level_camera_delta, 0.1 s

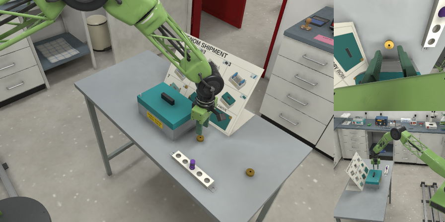R 132 751 694, 1 100 0, -59 0 -81, 40. Base. Camera 818, -1 68 73, 100 1 0

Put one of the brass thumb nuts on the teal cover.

R499517502501498501500 B500500500
